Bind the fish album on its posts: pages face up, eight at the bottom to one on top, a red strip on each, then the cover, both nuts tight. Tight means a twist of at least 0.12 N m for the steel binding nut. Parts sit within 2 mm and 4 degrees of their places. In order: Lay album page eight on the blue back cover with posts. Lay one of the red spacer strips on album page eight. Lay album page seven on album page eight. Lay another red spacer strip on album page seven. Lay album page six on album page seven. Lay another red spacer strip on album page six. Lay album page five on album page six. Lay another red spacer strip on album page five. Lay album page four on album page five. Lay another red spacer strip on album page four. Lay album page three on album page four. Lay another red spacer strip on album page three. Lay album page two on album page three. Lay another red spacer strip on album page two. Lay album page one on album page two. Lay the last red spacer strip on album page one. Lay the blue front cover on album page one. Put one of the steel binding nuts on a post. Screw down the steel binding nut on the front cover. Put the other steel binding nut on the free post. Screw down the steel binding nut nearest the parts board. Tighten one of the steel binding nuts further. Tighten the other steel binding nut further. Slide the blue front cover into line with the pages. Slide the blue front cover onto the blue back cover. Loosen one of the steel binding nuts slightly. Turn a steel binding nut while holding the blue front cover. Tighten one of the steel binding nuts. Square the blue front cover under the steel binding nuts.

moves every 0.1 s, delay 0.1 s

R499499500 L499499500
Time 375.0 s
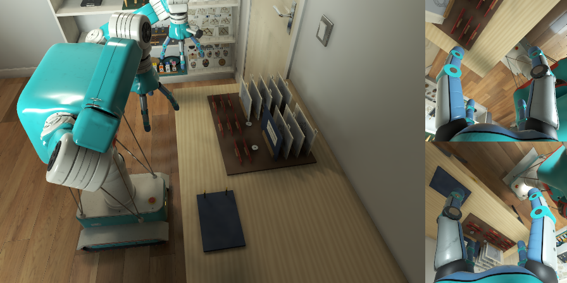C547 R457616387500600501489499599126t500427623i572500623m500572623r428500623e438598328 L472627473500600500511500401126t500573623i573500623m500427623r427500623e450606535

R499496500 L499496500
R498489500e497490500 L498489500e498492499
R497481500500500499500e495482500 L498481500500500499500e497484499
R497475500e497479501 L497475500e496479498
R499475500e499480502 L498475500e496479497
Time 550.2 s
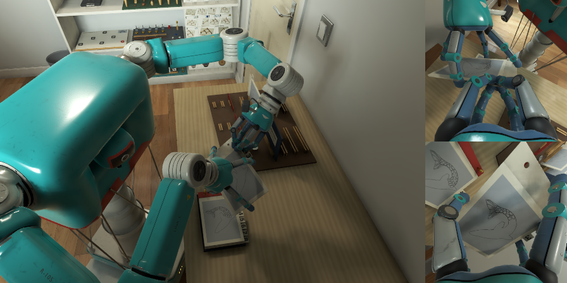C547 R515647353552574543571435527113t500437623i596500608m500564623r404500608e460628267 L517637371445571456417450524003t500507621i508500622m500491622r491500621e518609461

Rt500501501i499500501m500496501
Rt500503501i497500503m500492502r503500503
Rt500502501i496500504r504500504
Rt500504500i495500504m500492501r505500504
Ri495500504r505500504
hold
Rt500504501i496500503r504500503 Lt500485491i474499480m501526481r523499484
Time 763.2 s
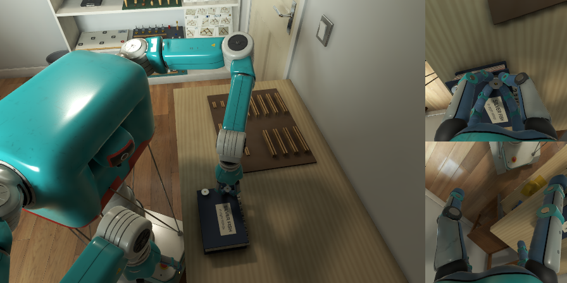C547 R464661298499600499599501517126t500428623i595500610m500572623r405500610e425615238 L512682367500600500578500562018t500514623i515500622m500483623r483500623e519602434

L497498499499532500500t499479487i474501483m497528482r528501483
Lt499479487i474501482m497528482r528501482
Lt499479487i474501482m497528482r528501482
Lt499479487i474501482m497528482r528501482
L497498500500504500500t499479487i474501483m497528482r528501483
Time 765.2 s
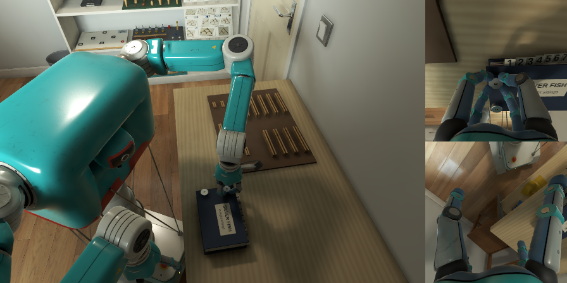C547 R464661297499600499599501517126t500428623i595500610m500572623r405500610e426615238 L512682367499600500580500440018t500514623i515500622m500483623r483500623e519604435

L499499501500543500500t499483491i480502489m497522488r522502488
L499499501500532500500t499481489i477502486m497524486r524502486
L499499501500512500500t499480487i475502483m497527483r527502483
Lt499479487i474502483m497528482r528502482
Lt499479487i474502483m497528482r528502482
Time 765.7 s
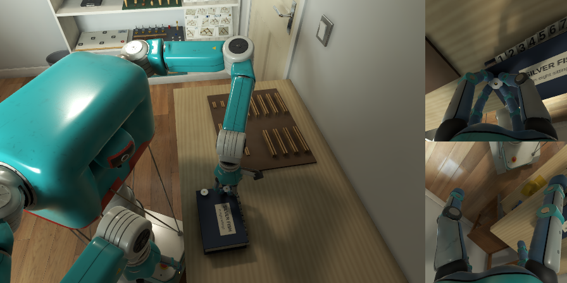C547 R464661297499600499599501517126t500428623i595500610m500572623r405500610e426615238 L512682367499600500546500411019t500514623i515500622m500483623r483500623e519605435

L499498501500504500500t499479487i474502483m497528482r528502482
L499498501500525500500t499479487i474502483m497528482r528502482e500498500
L499498501500543499500t499479487i474502483m497528482r528502482
L499498501500532499500t499479487i474502483m497528482r528502482
L499498502500512500500t499479487i474502483m497528482r528502482
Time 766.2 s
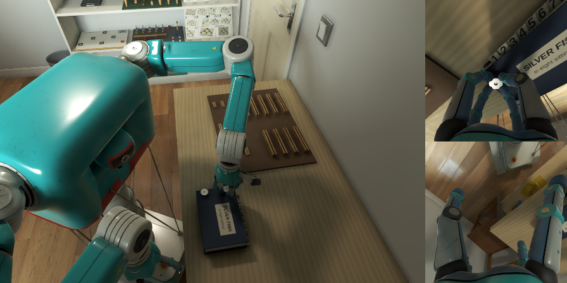C547 R464661297499600499599501517126t500428623i595500610m500572623r405500610e426616238 L512682366500600500513500401018t500514623i515500622m500483623r483500623e519605435

L499498502500503500500t499479487i474502483m497528482r528502482
Lt499479487i474502483m497528482r528502482
Lt499479487i474502483m497528482r528502482
Lt499484491i480501488m498522488r522501488
Lt500494498i493500497m499508497r508500497
Lt500501500i501500500m500499500r499500500
Lt500502500i502500500m500498500r498500500
Lt500503500i503500500m500497500r497500500
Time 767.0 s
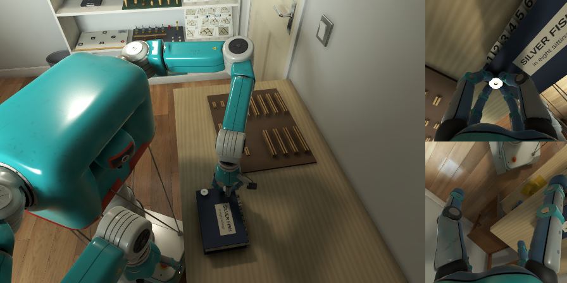C547 R464661297499600499599501517126t500428623i595500610m500572623r405500610e426616238 L511682367500600500502500400021t500516624i517500623m500482624r482500624e519605436

Lt500503499i503500499m500496499r496500499
Lt500508499i508500500m500494500r493500500
L500498500i506500500r495500500
Lt500505500
Li502500501
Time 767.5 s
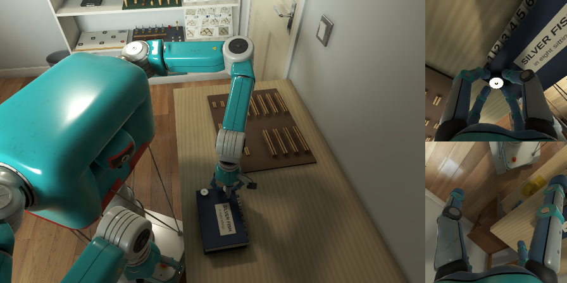C547 R464661297499600499599501517126t500428623i595500610m500572623r405500610e426616238 L511682367500600500502500400035t500524623i523500622m500476623r476500623e519605436

L499498500500496500500
L499498500500475500500e500497500
L499499500500453500500
L499498500500443500500
L499497500500441500500e499495499
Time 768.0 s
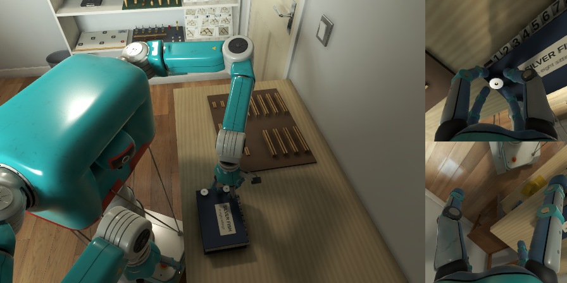C547 R464661297499600499599501517126t500428623i595500610m500572623r405500610e426616238 L511683367500600500538500408037t500526623i525500623m500475623r475500623e519605435

L499498500501441500500
L499499500501441500500
L499500501501441500500
L499498500500441500500e500496499
L499497500500442500500
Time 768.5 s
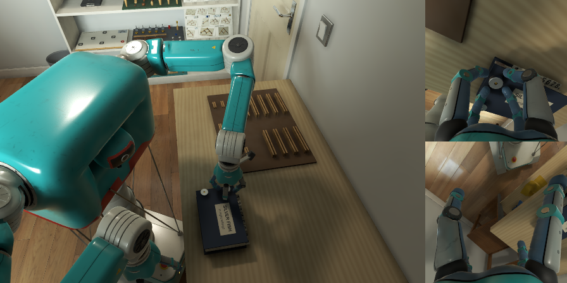C547 R464662297499600499599501517126t500428623i595500610m500572623r405500610e426616238 L511683367500600500600500495037t500526623i525500623m500475623r475500623e519604435

L499498500500441500500
L500498500500441500500
L499498500501441500500e499495497
L499498500501441500500
L499498500500441500500
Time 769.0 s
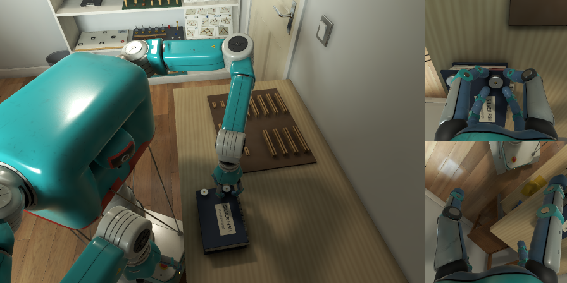C547 R464661298499600499599501517126t500428623i595500610m500572623r405500610e426616238 L511683367500600500548500588037t500526623i525500623m500475623r475500623e519602434

L500499501500441500500
L500498501500441500500e499495498
L499498500500441500500
L499498500500441500500
L499498500500441501500
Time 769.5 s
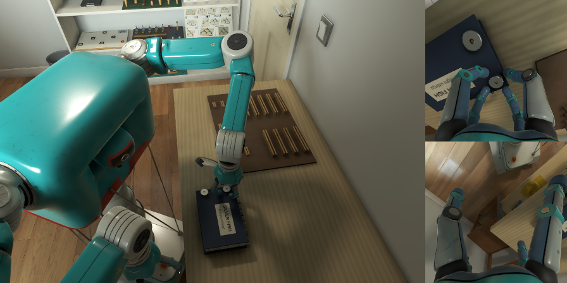C547 R464661297499600499599501517126t500428623i595500610m500572623r405500610e426615238 L511682367500600500442500581037t500526623i525500623m500475623r475500623e519600434

L499498500500441500500e499494499
L499498500501441500500
L499498500501441500500
L500498501500442500500e499495499
L500498501500446500500t500496500i495500500m500505500r505500500
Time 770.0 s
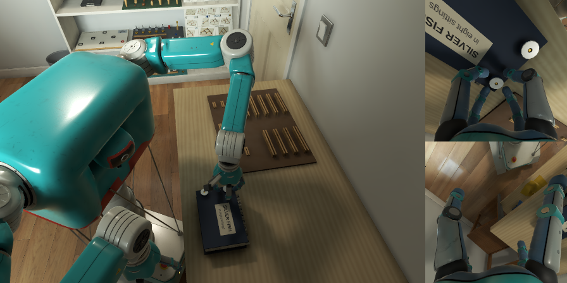C547 R464661297499600499599501517126t500428623i595500610m500572623r405500610e426615238 L511683367500600500402500482037t500526623i525500623m500475623r475500623e518599433

L499498500500466500500t500495500i494500500m500506500
L499498500500488500500t500495500i494500500r505500500
L499498500500498500500t500495500i494500500m500506500r506500500
Lt500495500i494500500m500506500r506500500
Lt500495500i494500500m500506500r506500500
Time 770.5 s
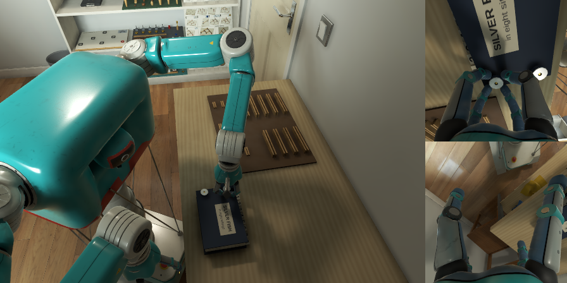C547 R464661298499600499599501517126t500428623i595500610m500572623r405500610e426616238 L511683367499600500424500435026t500520623i519500624m500481624r480500623e518598433

Lt500495500i498500499m500501499r501500499
Lt500496498i492500496m500509496r509500496
Lt500488493i481500489m500520489r520500489
Lt500482488i472500482m500529481r529500482
Lt500481488i471500481m500530480r529500481
Lm500529481
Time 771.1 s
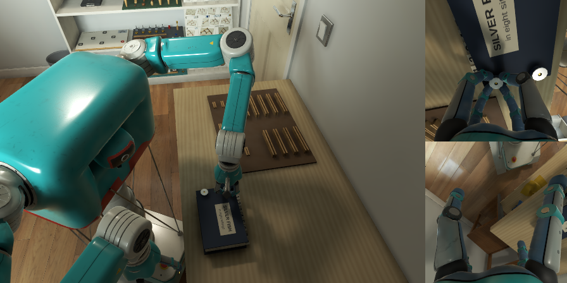C547 R464661297499600499599501517126t500428623i595500610m500572623r405500610e426616238 L511683367499600500424500435019t500516623i516500623m500483623r483500623e518598433

hold
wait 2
L500497501500525500500
L500498501499546500500e501503503
L500498500499533500500
hold
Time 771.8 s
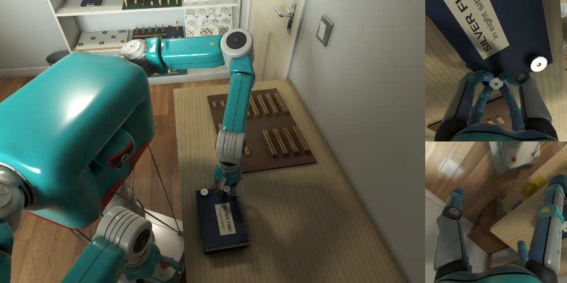C547 R464661297499600499599501517126t500428623i595500610m500572623r405500610e426615238 L511683367499600500406499465019t500516622i515500623m500484623r484500623e518599433

hold
L500497500500500500500
hold
L499498500500504499500
L499498501500525499500
L499498501500543500500
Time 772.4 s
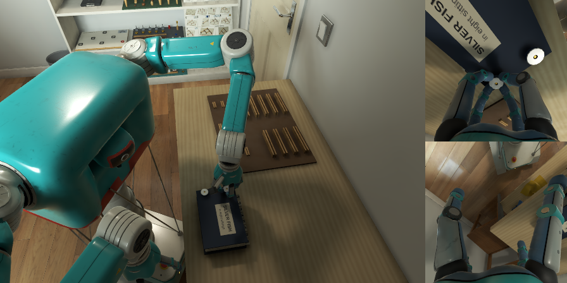C547 R464661297499600499599501517126t500428623i595500610m500572623r405500610e426615238 L511683367500600500403500477019t500515622i515500623m500484623r484500623e518599433

L499498501500532500500
L499497500500512500500
hold
hold
hold
hold
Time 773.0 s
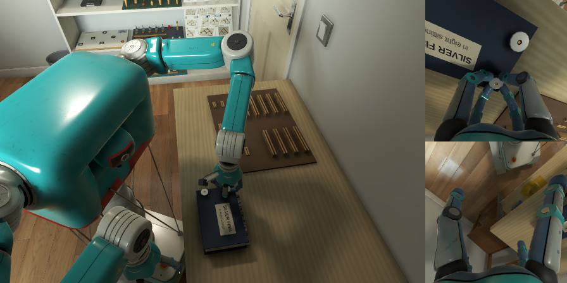C547 R464661297499600499599501517126t500428623i595500610m500572623r405500610e426615238 L511683367500600500402500519019t500515622i515500623m500484623r484500623e519600433

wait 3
L499497500500525500500e500499501
L499497500499546500500
L499497500499533500500
L499497500500512500500
hold
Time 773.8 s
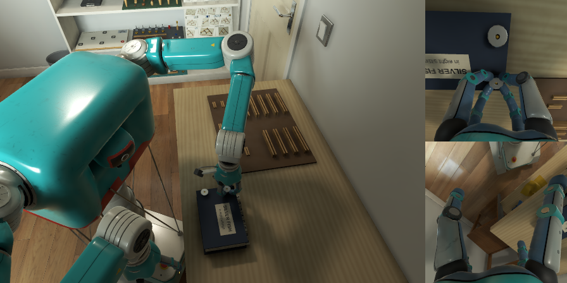C547 R464661298499600499599501517126t500428623i595500610m500572623r405500610e426615238 L511683367500600500419500559019t500515622i515500623m500484623r484500623e519601434

hold
L499497500500525500500e500498501
L499497500499546500500
L499497500499533500500
hold
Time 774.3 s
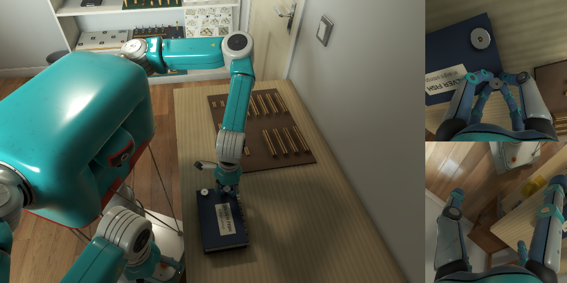C547 R464661297499600499599501517126t500428623i595500610m500572623r405500610e425615238 L511683367500600500446500584019t500515622i515500623m500484623r484500623e519601434

hold
hold
L499497500500525500500i473499482r529499481e500499500
L499497500500546500500
L499497500500534500500
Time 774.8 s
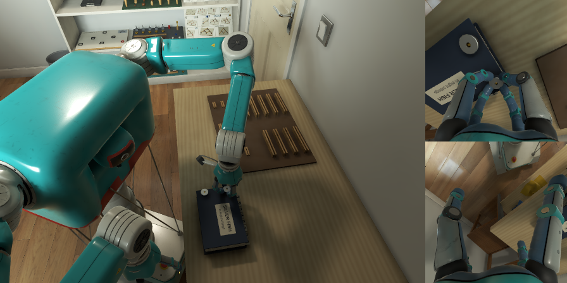C547 R464661297499600499599501517126t500428623i595500610m500572623r405500610e425615238 L511683367499600500468500595019t500515622i515500623m500484623r484500623e519601434

hold
hold
hold
L499497500500525500500
L499497500499546500500
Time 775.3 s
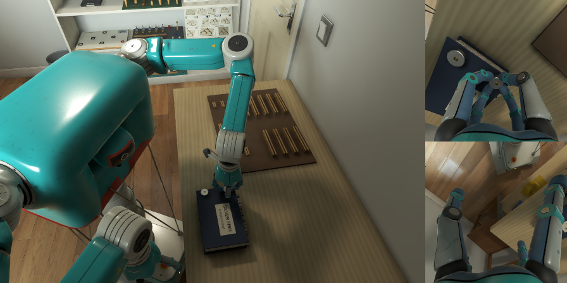C547 R464661298499600499599501517126t500428623i595500610m500572623r405500610e425615238 L511683367499600500497500600019t500515622i515500623m500484623r484500623e519602434

L499497500499533500500
hold
L499497499500502499500i472499482m499528482r529499481
Li472499482m499528482r529499481
L499497500500500500500i472499482m499528482r529499481
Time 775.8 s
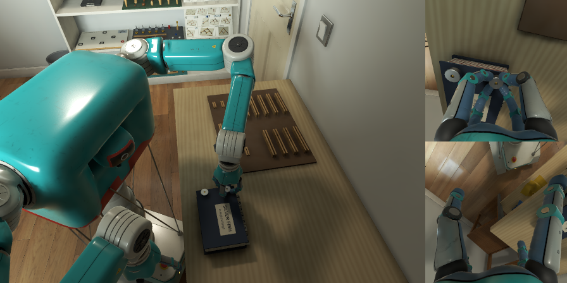C547 R464661298499600499599501517126t500428623i595500610m500572623r405500610e425615238 L511683367500600500541500591019t500516622i516500623m500484623r484500623e519603435

L499497500500504500500i472499482m499528482r529499481
L499497500500525500500i472499482m499528482r529499481e500498500
L499497500500543500500i472499482m499528482r529499481
L499497500500532500500i472499482m499528482r529499481
Li472499482m499528482r529499481
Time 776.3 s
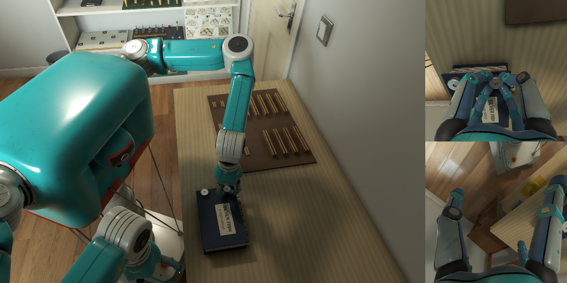C547 R464661297499600499599501517126t500428623i595500610m500572623r405500610e425615238 L511683367500600500570500572019t500516622i516500623m500484623r484500623e519604435

Li472499482m499528482r529499481
Li472499482m499528482r529499481
Lt500486492i478499487m499522487r523499487
Lt500495498i492500497m500508497r508500497
Lt500501500i501500500m500499500r499500500
L499497500500501500500t500502500i502500500m500498500r498500500
Lt500503499i503500499m500497499r497500499
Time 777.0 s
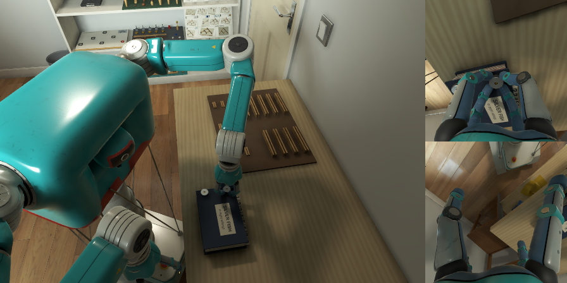C547 R464661297499600499599501517126t500428623i595500610m500572623r405500610e425615238 L511683367500600500577500564022t500517623i517500624m500482624r482500624e519604435

Lt500503499i503500499m500496499r497500499
L499498500t500507500i507500500m500493500r493500500
Lt500505500r494500500
Lt500504500r496500500
Lt500501501m500499500
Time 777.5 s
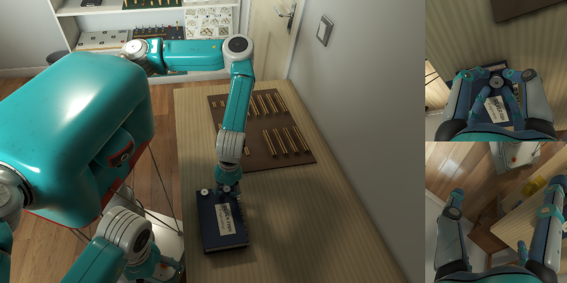C547 R464661297499600499599501517126t500428623i595500610m500572623r405500610e425615238 L511682367500600500577500564036t500524622i524500623m500475623r476500623e519604435

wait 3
L500497501
Lt500495500i495500500m500504500r504500500
L500497500t500494500i494500500m500505500
Lt500494500m500505500r505500500
Lt500494500i494500500m500505500r505500500
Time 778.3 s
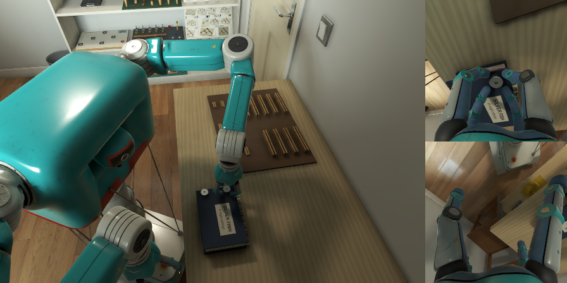C547 R464661297499600499599501517126t500428623i595500610m500572623r405500610e425615238 L512682367500600500577500564031t500521624i522500624m500477623r477500623e519603435

Lt500494500i494500500m500505500r505500500
Lt500494500i494500500m500505500r505500500
L499498500t500500499i499500499m500501500r505500500
Lt500496498i496500498m500503498r501500499
Lt500490495i487500494m500511494r509500495
Lt500484493i479500490m500519491r517500491
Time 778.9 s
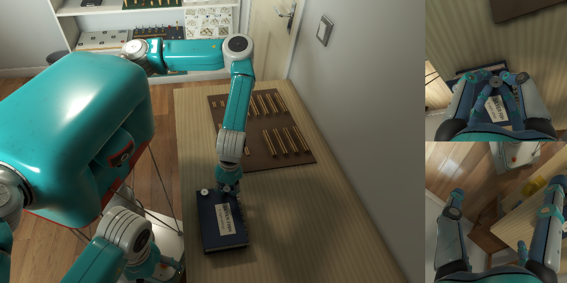C547 R464661297499600499599501517126t500428623i595500610m500572623r405500610e425615238 L512682367500600500577500564022t500517624i518500624m500482623r483500623e519603435

Lt500486493i481500490m500518491r516500492
Lm500517492
Lt500485492i480500489m500519490r517500491
L499499500500502500500t500483490i477500486m500522488r520500489
L499499500500514500500t500482490i476500486m500523487r520500488e500499500
L499499500500525500500
L499502500500519500500t500489494i481500489m500518490r516500491
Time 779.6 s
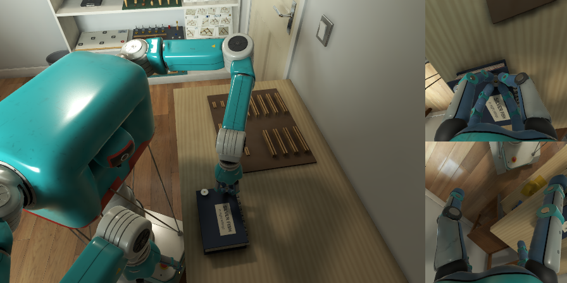C547 R464661298499600499599501517126t500428623i595500610m500572623r405500610e425615238 L512681367500600500582500557012t500511621i514500622m500486622r486500621e519603435

Lt500488493i479500488m500519489r517500490
Lt500487493i478500487m500520488r519500489
hold
Li479500487r518500489
Lt500493496i486500492m500513493r512500493
Lt500505500i500500498m500500499r499500499
Lt500513501i510500500m500490501r490500501
Lt500515502i512500501m500488501r488500502
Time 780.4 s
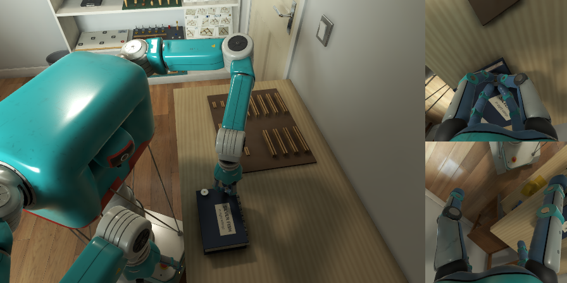C547 R464661298499600499599501517126t500428623i595500610m500572623r405500610e426615238 L511681367500600500591500542012t500512621i514500622m500486622r486500621e519603435

L500501501t500514502i513500502m500487502r487500502
Lt500506501i506500501m500494501r494500501
Lt500501500m500498500r498500500
L499498500500497500500t500498500i499500500m500501500
L499498500500477500500r501500500
